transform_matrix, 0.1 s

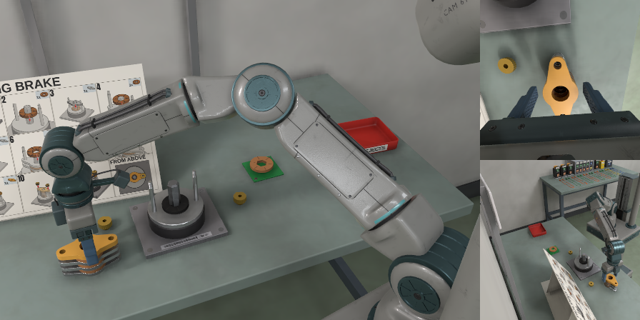R 520 424 912, 0 0 -100, -99 16 0, 76. Camera -237 526 1657, 68 -40 -61, -52 -86 -1
matrix: -0.164 -0.986 0.003 0.520 -0.986 0.164 -0.002 0.424 0.002 -0.003 -1.000 0.912; gripper: 0.076

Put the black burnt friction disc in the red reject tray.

matrix: -0.164 -0.986 0.001 0.522 -0.986 0.164 -0.003 0.402 0.003 -0.001 -1.000 0.942
